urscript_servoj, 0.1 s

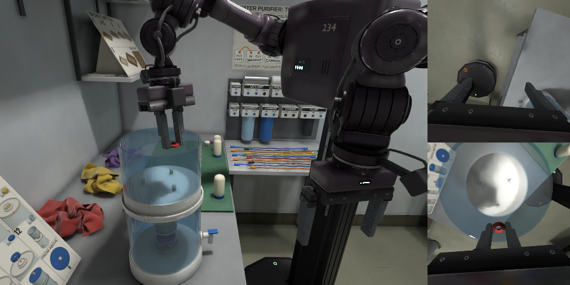R joints 111 11 -114 76 -66 31 55, 546 -2 1126, -4 17 -98, -97 -23 0, 25. L joints 125 66 -135 123 -72 4 -147, 383 300 1047, 0 -1 -100, 94 -33 0, 110. Torso joints 856. Base. Camera 726 469 1322, -48 -80 -36, -86 50 3
servoj([1.9420, 0.1842, -1.9976, 1.3209, -1.1584, 0.5464, 0.9533]) # right
rq_move(197) # right
servoj([2.1739, 1.1576, -2.3644, 2.1507, -1.2510, 0.0709, -2.5703]) # left
rq_move(0) # left
set_torso([0.856])
set_base([0.000, 0.000, 0.0000])

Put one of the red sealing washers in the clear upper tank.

servoj([1.8739, 0.1859, -2.0116, 1.3193, -1.1154, 0.4872, 0.9550]) # right
rq_move(210) # right
servoj([2.1735, 1.1567, -2.3640, 2.1507, -1.2509, 0.0712, -2.5700]) # left
